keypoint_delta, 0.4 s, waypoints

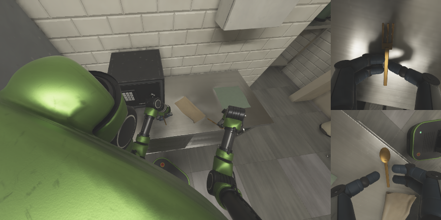R 396 718 325, -1 100 -1, -64 -2 -77, 22, tips 0 -20 130, 12 19 131, -12 19 130. L -13 770 384, -5 100 -1, 97 5 25, 5, tips 0 12 128, 12 -10 130, -12 -10 131. Camera 1670, 0 86 51, 100 0 0

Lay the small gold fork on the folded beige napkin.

R500500500503500503497500496t500500500i500500500m500500500 L500502500494499497504500500t500497499i500504499m500504498
